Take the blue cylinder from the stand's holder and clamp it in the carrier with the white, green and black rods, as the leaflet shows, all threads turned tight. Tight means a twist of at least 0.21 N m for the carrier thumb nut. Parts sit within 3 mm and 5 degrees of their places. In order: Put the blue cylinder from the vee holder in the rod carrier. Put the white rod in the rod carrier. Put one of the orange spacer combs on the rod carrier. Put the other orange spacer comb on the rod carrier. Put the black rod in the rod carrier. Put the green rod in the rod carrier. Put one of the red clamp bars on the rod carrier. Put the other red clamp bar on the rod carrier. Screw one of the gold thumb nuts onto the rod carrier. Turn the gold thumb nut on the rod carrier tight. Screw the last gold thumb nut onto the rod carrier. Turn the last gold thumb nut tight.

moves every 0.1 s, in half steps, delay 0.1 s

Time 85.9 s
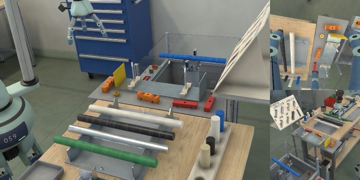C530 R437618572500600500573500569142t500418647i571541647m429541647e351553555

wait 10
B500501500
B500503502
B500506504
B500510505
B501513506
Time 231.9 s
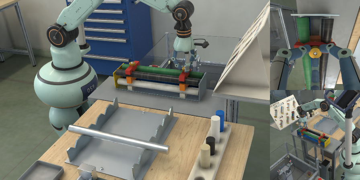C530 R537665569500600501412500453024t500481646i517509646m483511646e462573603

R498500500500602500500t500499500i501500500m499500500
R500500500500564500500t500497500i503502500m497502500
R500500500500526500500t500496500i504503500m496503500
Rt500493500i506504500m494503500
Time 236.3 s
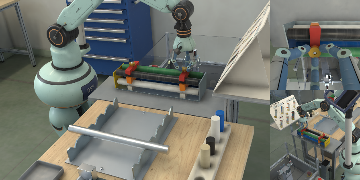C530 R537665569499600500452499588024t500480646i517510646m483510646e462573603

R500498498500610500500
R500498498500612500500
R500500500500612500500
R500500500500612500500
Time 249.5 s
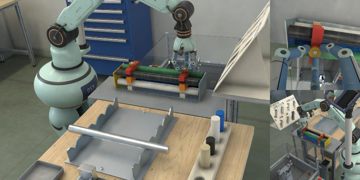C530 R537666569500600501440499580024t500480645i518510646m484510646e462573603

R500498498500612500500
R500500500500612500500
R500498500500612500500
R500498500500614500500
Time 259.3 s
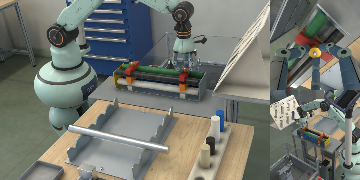C530 R536667569499600500467500405024t500479646i519508646m485512646e462573603

R500500500500500500500
Ri476497489m513483490
hold
hold
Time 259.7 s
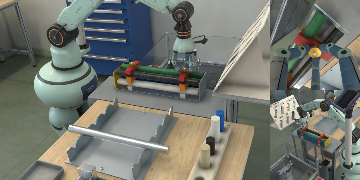C530 R536667569499600500465500406024t500479646i518509646m485511646e462573603

hold
Rt501512494i478495489m514486490
Rt500506498i489498496m507492496
Rt500499500i500500501m499500500
Rt500498500i502501500m498501500
Rt500496500i503503500m496502500
Rt500494500i505505499m493503500
Ri505505499m492502500
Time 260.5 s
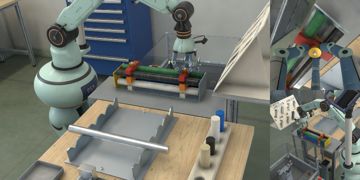C530 R536667569499600500464500407031t500476646i521510647m482513646e462573603

Rt500498500i503503500m495501500
hold
hold
R493482504i499500500
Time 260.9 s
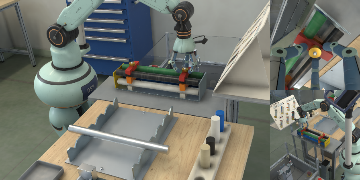C530 R536667569499600500464500407040t500472646i525514646m476514646e462573603

R483460508t500493500i505503500m494503500
R468440515t500486500i511507500m488506500
R455430520
R444418526i507504500m493504500
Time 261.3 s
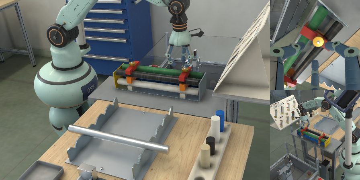C530 R532657571500600500464500407057t500463646i531518647m469518647e458568605

R436410528
R438412527
R444422526
R459444519
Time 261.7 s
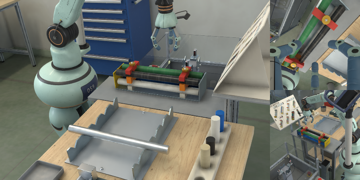C530 R519638577500600500464500407066t500459646i536520647m465520646e444554611

R474462512
R487482507
R497494503
hold
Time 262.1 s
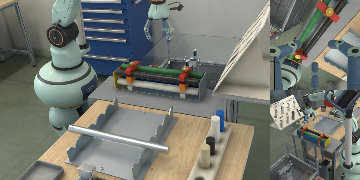C530 R514631579500600500464500407066t500459646i536520647m465521646e436550614

hold
hold
hold
hold
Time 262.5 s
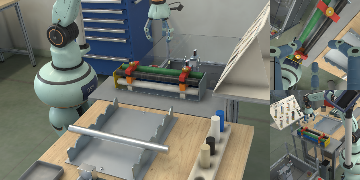C530 R514631579499600500464500407066t500459646i536520647m465521646e436550614

hold
hold
hold
hold
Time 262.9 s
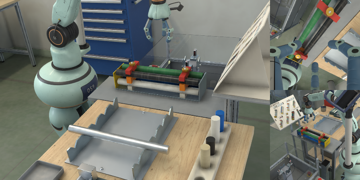C530 R514631579499600500464500407066t500459646i536520647m465521646e436550614

done
